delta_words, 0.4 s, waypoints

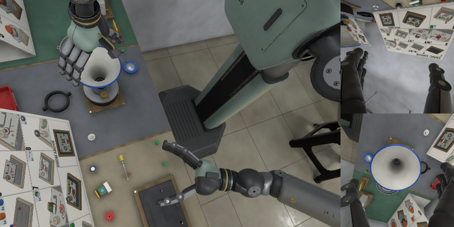R -99 528 343, 0 100 0, -64 0 -77, 126, tips 0 -86 138, 23 86 138, 0 86 138, -23 86 138. L 107 591 52, -99 11 11, -11 -4 -99, 126, tips 0 76 145, 23 -74 147, 0 -74 147, -23 -74 147. Base. Camera 766, 19 92 35, 98 -20 0

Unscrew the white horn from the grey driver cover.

R left 2 down 16 away 3 cw 14t500501500i500499502m500499502r500499502 L right 0 B500500500
